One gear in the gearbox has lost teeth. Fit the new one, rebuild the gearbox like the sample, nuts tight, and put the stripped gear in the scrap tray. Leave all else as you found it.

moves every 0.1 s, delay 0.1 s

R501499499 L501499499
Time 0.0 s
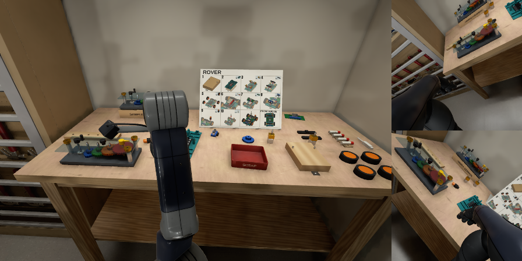C530 R475583348500600500476500597096t515488623i521606624m504606625r487607622l472604602e491599290 L385571296500600500523500403096t515512623i521394624m504394625r487393622l472396602e372583232 E486530

R501498499 L501498499
R501495499e500495500 L501494499e500496500
R502490500e500491500 L502489499e500491500
R502485500e500486500 L502485499e500486500
R501481499e500482500 L501482499e500483500
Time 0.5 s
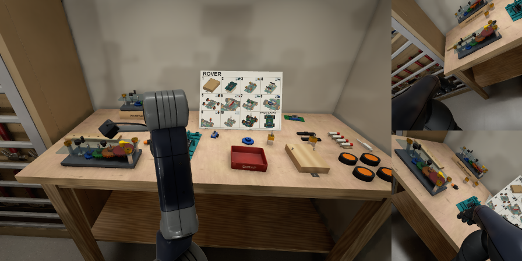C530 R476582348500600500476500597096t515488623i521606624m504606625r487607622l472604602e491599290 L385571296501600500523500403096t515512623i521394624m504394625r487393622l472396602e372583232 E486530

R501478499e500479501 L501478500e500479501
R501475499e499476502 L501474500e499476502
R502477499e499478501 L502476499e500478502
R502480499e500481500 L502480499e500482500
R501481499e500481500 L501481499e500482500
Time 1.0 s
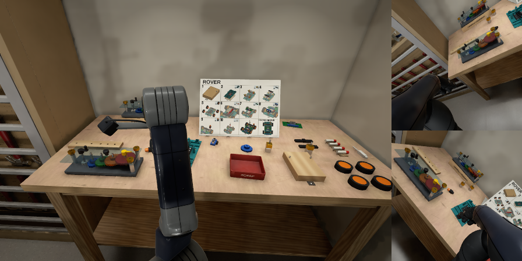C530 R476581348500600500476500597096t515488623i521606624m504606625r487607622l472604602e491598290 L385570296500600500524500403096t515512623i521394624m504394625r487393622l472396602e372582233 E486530

R501481499e500482500 L501481499e500482500
R501482499e501482500 L501482499e500483500
R501481499e501481500 L501480499e500482500
R502479500e500479500 L501478499e500480501
R502479500e500480500 L502479499e500481500
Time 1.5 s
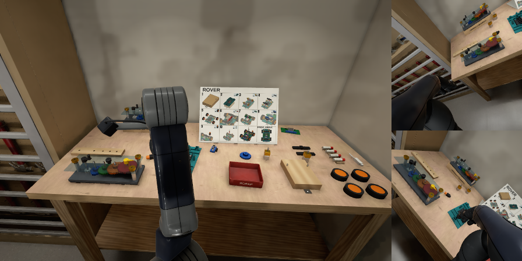C530 R476581348500600500476500597096t515488623i521606624m504606625r487607622l472604602e491598290 L385570296501600500523500403096t515512623i521394624m504394625r487393622l472396602e372582233 E486530

R501479499e500480500 L502479499e500480500
R501480499e500481500 L501480499e500481500
R501481499e500482500 L501481499e500482500
R501482499e500482500 L501482499e500483500
R502482499e500482500 L502481499e500483500
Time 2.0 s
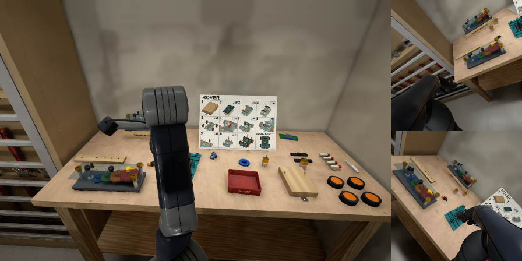C530 R475581348500600500476500597096t515488623i521606624m504606625r487607622l472604602e491598290 L385570296501600500524500403096t515512623i521394624m504394625r487393622l472396602e372582232 E486530

R502481499e500481500 L502480499e500481501
R502481499e500482500 L502481499e500482501
R501481499e500482500 L501481499e500482501
R501481499e500481500 L501481500e500482501
R501481499e500481500 L502481500e500482500
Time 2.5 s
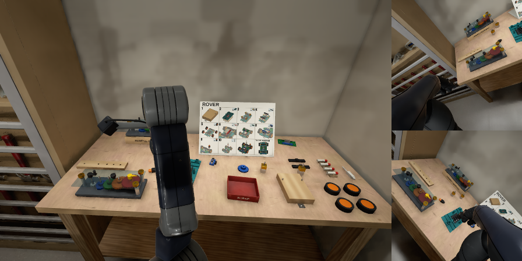C530 R475581348500600500476500597096t515488623i521606624m504606625r487607622l472604602e491598290 L385569296501600500524500403096t515512623i521394624m504394625r487393622l472396602e372582233 E486530

R502481499e500482500 L502481499e500482500
R502482499e500482500 L501481498e500483500
R502482499e501482500 L501481499e500483500
R501481499e501482500 L502481499e501482500
R501483499e501483499 L502483499e501484499
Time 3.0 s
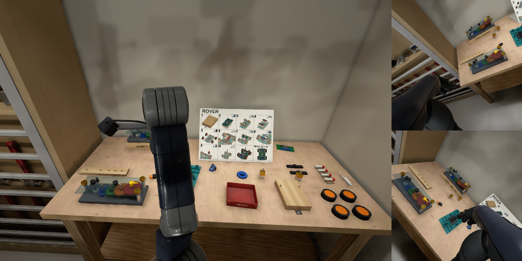C530 R475581348500600500476500597096t515488623i521606624m504606625r487607622l472604602e491598290 L385570296501600500523500403096t515512623i521394624m504394625r487393622l472396602e372582232 E486530

R502488499e501487498 L501487499e501488498
R502492499 L501492499
Re500496500 L502496499e500497500
R501498500
hold
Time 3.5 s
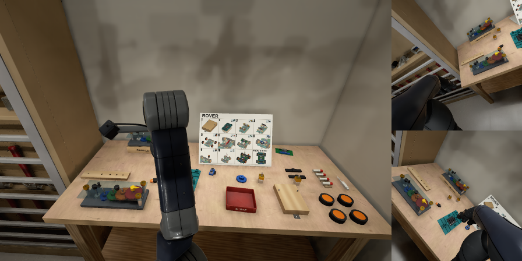C530 R476583348500600500476500597096t515488623i521606624m504606625r487607622l472604602e491599290 L385572296501600500523500403096t515512623i521394624m504394625r487393622l472396602e372583232 E486530

hold
hold
B502501499
B507506496
B514513491
B522519487
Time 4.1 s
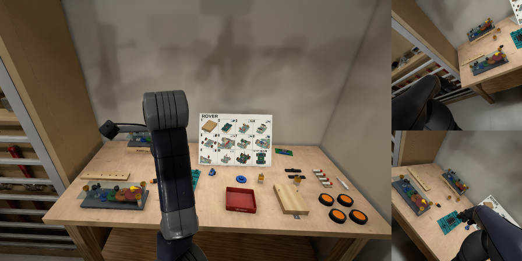C530 R475582349500600500476500597096t515488623i521606624m504606625r487607622l472604602e489599292 L385571296500600500524500403096t515512623i521394624m504394625r487393622l472396602e370583234 E486530

B529524483
B535529479
B541534476
B545537474
B548539472
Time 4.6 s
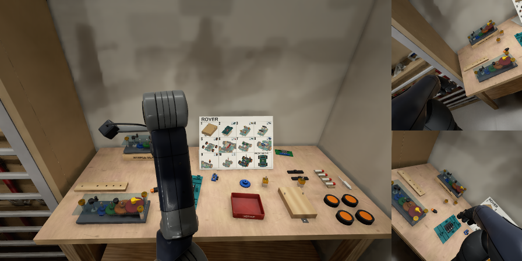C530 R475583349500600500476500597096t515488623i521606624m504606625r487607622l472604602e489599292 L385571296500600500524500403096t515512623i521394624m504394625r487393622l472396602e369583236 E486530

B550541471
B551542470
B551541470
B549540471
B546538473
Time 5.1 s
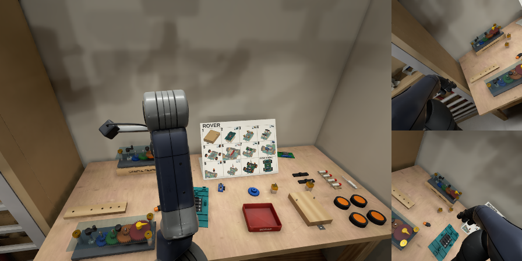C530 R476583348500600500476500597096t515488623i521606624m504606625r487607622l472604602e490599292 L386572296501600500524500403096t515512623i521394624m504394625r487393622l472396602e370583235 E486530

B543535475
B538531477
B532527481
B526522485
B519516489
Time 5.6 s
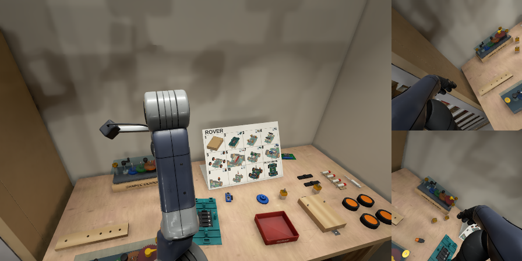C530 R476583348500600500476500597096t515488623i521606624m504606625r487607622l472604602e491599290 L386572296501600500523499403096t515512623i521394624m504394625r487393622l472396602e372583233 E486530

B511509493
hold
hold
hold
hold
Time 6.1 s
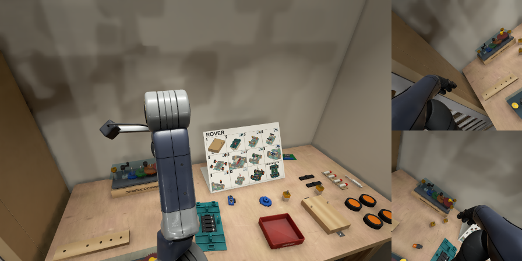C530 R476582348500600500476500597096t515488623i521606624m504606625r487607622l472604602e491599290 L386571296500600500523500403096t515512623i521394624m504394625r487393622l472396602e372583232 E486530

hold
hold
hold
hold
hold
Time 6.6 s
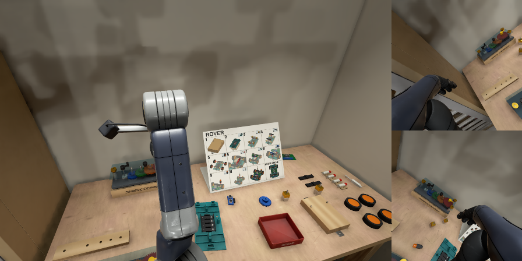C530 R476583348500600500476500597096t515488623i521606624m504606625r487607622l472604602e492599290 L385572296501600500523499403096t515512623i521394624m504394625r487393622l472396602e373583232 E486530

L502499499 E510510
E535534
E566563
E586583
E586583
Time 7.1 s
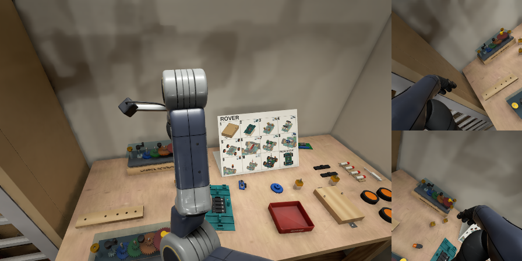C540 R497579352500600500493500600096t515488623i521606624m504606625r487607622l472604602e502595291 L399568316500600500506500400096t515512623i521394624m504394625r487393622l472396602e375580255 E496540

E564562
hold
hold
hold
hold
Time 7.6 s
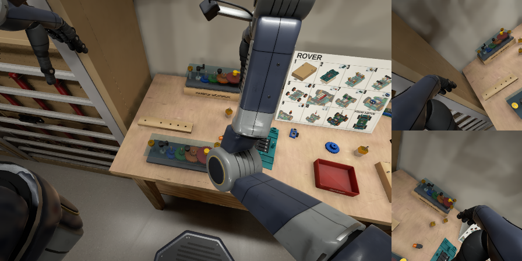C555 R530574351500600500520500598096t515488623i521606624m504606625r487607622l472604602e519590292 L426563343500600500479500402096t515512623i521394624m504394625r487393622l472396602e387575291 E512555

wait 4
Ri501500500r500489501l500498501
Ri502500500m501500500r500458494l502476507
Ri502500500m502500500r502437467l506446496
Rr503449448l507439468
Rr502477457l505462455
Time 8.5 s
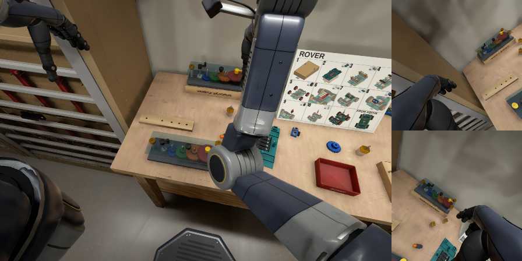C555 R530574351500600500521500598096t515488623i523605624m505606625r488550602l476562605e519590291 L426563343500600500479500402096t515512623i521394624m504394625r487393622l472396602e387575291 E512555

Rl501489465
Rr500500495l500500486
Rt500501500i501498501m500499500r500501495l500501494
R499503498t500509501i500488501m500491500e496502497
R497509497t500511501i500486501m500488500e490505491
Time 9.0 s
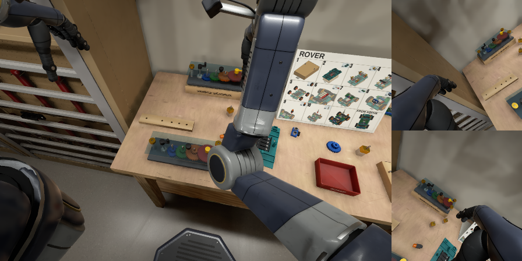C555 R530574351500600500521500598096t515489623i524604625m506605625r490540568l478539561e518591291 L426563343500600500479500402096t515512623i521394624m504394625r487393622l472396602e387575291 E512555

R494517494t500515501i500489500m500488500e485510484
R492524492t500513500i500490499m500488500e481514477
R490529490t500513500i500489500m500488500e481517473
R490532489t500513500i500488500m501488500
R490533489t500506500i500495500m501489500
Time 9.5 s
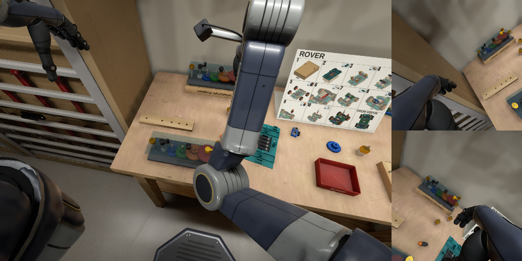C555 R526586348500600500520500598059t515510624i523583625m506585625r490540566l478539560e511599279 L426563343500600500479500402096t515512623i521394624m504394625r487393622l472396602e387574291 E512555

R491533489t500503500i500495500m500495500e501525474
R491534489t500503500m500496500
R490534488t500506499i500496499m500497499r500500499l501500499
R489533488t502527494i499486498m500486496r500500497l501500497
R489533490t500508499i500495500m500495499r500500499l500500499
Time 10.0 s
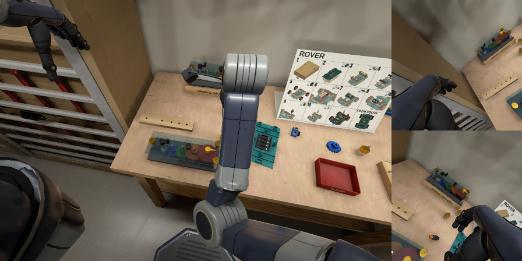C555 R520606342500600500521500598041t515519624i523575625m507575625r490540566l479539560e514613264 L426563344500600499479500402096t515512623i521394624m504394625r487393622l472396602e387574291 E512555

R489533491t500494501i501504501m500504501r500500501l500500501
R489533491t499485503
R490532490
R491530490
R493524492
